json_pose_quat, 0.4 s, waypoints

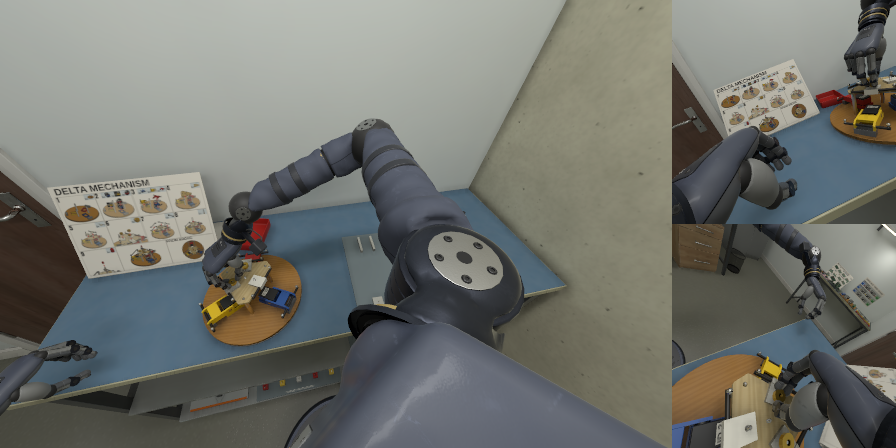R 502 -165 127, 0 -1 -100, 35 94 -1, 12, tips 15 33 124, 24 60 126, 6 60 125, -10 40 60, -21 40 55. L 612 144 101, -1 -47 -88, -68 65 -34, 20, tips 15 -30 124, 21 -64 126, 4 -64 125, -12 -65 122, -27 -67 110. Base. Head -55 46. Camera 95 -66 661, 40 -58 -72, -82 -57 0
{"right": {"position": [0.502, -0.165, 0.127], "rotation": [0.002, 0.176, 0.984, -0.007], "gripper": 0.012, "thumb": [0.015, 0.033, 0.124], "index": [0.024, 0.060, 0.126], "middle": [0.006, 0.060, 0.125], "ring": [-0.010, 0.040, 0.060], "little": [-0.021, 0.040, 0.055]}, "left": {"position": [0.612, 0.144, 0.101], "rotation": [0.090, 0.352, -0.904, 0.224], "gripper": 0.020, "thumb": [0.015, -0.030, 0.124], "index": [0.021, -0.064, 0.126], "middle": [0.004, -0.064, 0.125], "ring": [-0.012, -0.065, 0.122], "little": [-0.027, -0.067, 0.110]}, "base": [0.000, 0.000, 0.000], "head": [-0.968, 0.798]}

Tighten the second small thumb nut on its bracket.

{"right": {"rotation": [0.000, 0.371, 0.929, -0.002], "gripper": 0.000, "thumb": [0.016, 0.041, 0.122], "index": [0.023, 0.054, 0.124], "middle": [0.006, 0.057, 0.124], "ring": [-0.009, 0.041, 0.057], "little": [-0.021, 0.041, 0.051]}, "left": {"position": [0.612, 0.144, 0.102], "rotation": [0.090, 0.353, -0.904, 0.225], "gripper": 0.019, "middle": [0.004, -0.063, 0.125], "ring": [-0.012, -0.066, 0.122], "little": [-0.027, -0.068, 0.110]}}
